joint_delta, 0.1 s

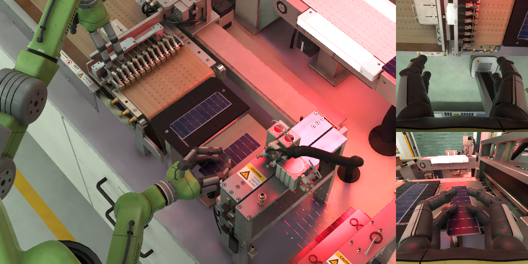R joints -42 -24 49 61 84 53 -17, 580 10 214, 99 -6 -15, -7 -100 0, 15, tips 18 -15 146, 18 16 147, -18 16 147, -18 -16 147. L joints 24 11 90 17 72 -162 138, 516 396 358, 0 0 -100, 0 -100 0, 126, tips 18 74 147, 18 -74 147, -18 -74 147, -18 74 147. Torso joints 773. Camera 34 -581 1592, 34 42 -84, 76 -65 -2

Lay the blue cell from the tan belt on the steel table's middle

R527526491480512468507501t500500500i500500500m500501501r500500500 L500502499499500500500500
